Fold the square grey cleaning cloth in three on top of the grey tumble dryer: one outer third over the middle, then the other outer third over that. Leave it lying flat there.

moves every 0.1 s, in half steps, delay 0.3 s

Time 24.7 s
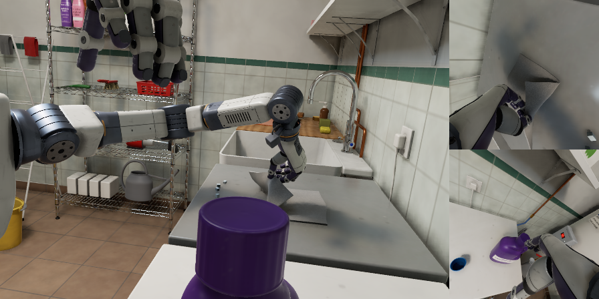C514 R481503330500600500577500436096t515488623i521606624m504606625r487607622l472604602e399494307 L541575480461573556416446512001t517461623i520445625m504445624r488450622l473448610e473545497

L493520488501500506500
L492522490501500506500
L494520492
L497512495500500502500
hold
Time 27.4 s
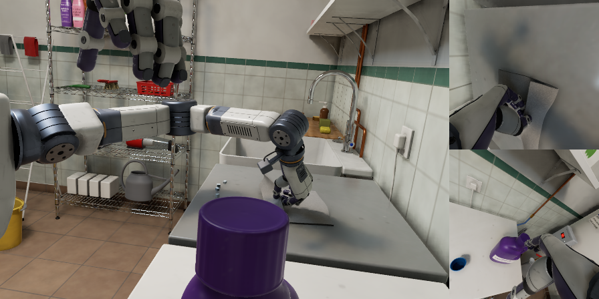C514 R481503329500600500577500436096t515488623i521606624m504606625r487607622l472604602e399494307 L546586473472567569425440528001t517461623i520445625m504445624r488450622l473448610e476541494

hold
hold
hold
hold
L503502505496492501500
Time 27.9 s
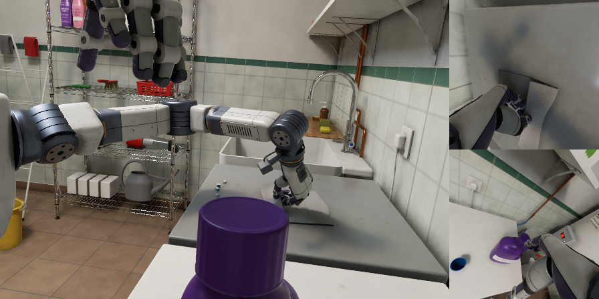C514 R481503329500600500577500436096t515488623i521606624m504606625r487607622l472604602e399494307 L545586473472566570425440527001t517461623i520445625m504445624r488450622l473448610e476540494

L506506508494484501500
L506506510493480503500
L504506507493480503500
L503504503e505502495
L502502500498496500500
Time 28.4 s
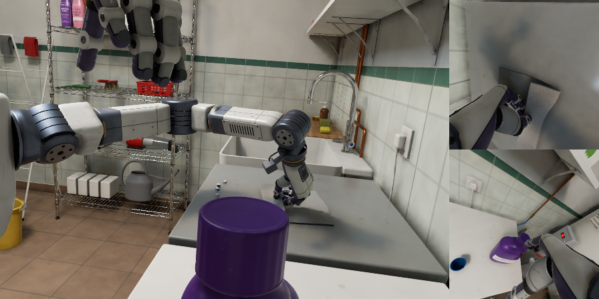C514 R481503329500600500577500436096t515488623i521606624m504606625r487607622l472604602e399494307 L546587474465568565423440522001t517461623i520445625m504445624r488450622l473448610e477539493

hold
hold
hold
hold
hold
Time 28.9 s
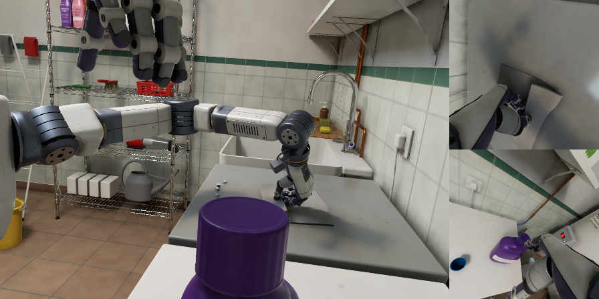C514 R481503329500600500577500436096t515488623i521606624m504606625r487607622l472604602e399494307 L546588474462569561422440520001t517461624i520445625m504445624r488450622l473448610e477539492

L502498500t500483494i500509496m500504499r500498500l499498500
L502496500t499495497i500501498m500497500r499492500l500495500
L506494501498498500500t498508500i500491500m500490501r500488500l499486500
L508494502497496497500t498513501i500489500m500489500r500485500l500488500
L516494502493494494500t498514502i500489501m500491501r500491500
L522494501490492491500t499507501i500495500m500496500r500494500l501494499
L526490504486486489500t500502500m500499500
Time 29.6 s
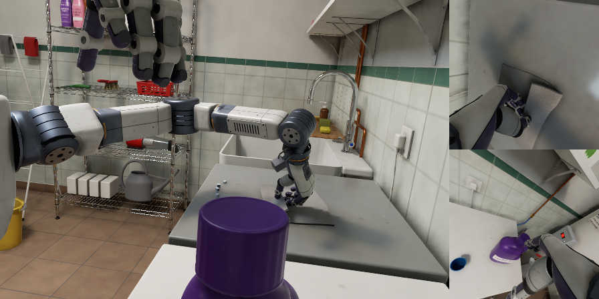C514 R481503329500600500577500436096t515488623i521606624m504606625r487607622l472604602e399494307 L547587474462570560422441519016t516467623i521437625m504436625r487438622l472436610e477539492

L530488505483482486500l500497500
L531480509477480482500
L532476512474480478500
L536472515473480475500
L536470515475482476500
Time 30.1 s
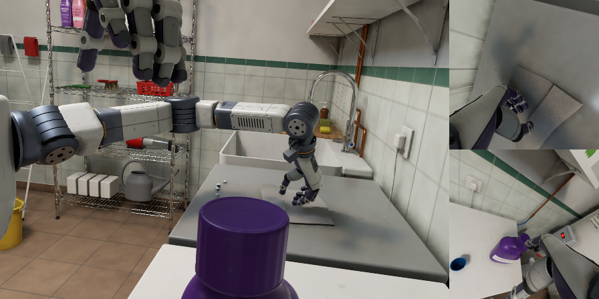C514 R481503329500600500577500436096t515488623i521606624m504606625r487607622l472604602e399494307 L554584475463581545414452516027t515474624i521432625m504432625r487432622l472430609e477538492

L522480509483488484500
hold
hold
hold
L511498507497498495500t500513500i500488500m500488500r500488500l500487500
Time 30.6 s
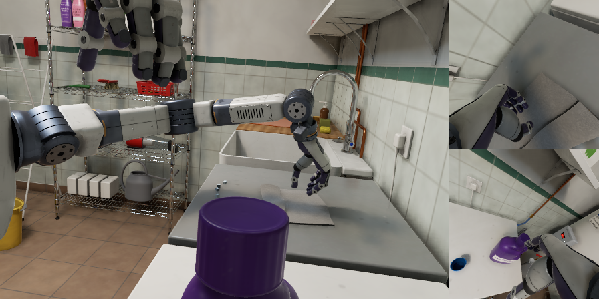C514 R481503330500600500577500436096t515488623i521606624m504606625r487607622l472604602e399495307 L561579477473593525406469511027t515474624i521432625m504432625r487432622l472430609e475541494

L522496511493496488500t500518500i500483500m500484500r500484500l500483500
L527496515489494485500m500486500
L525498514487494487500m500493500r500493500l500494499
L522504513489494487500
L520506513489494485500
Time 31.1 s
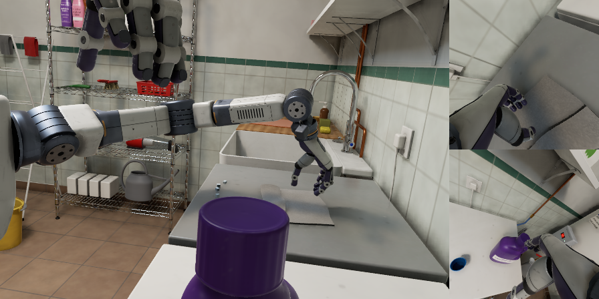C514 R481503329500600500577500436096t515488623i521606624m504606625r487607622l472604602e399494307 L565579478478595521404476510057t515489624i521417625m504418625r487418622l472414610e475542495

L520510513489494485500
L518512512489496487500
L516516510489496487500
L513518507487494485500
L510524509487494485500e482524514
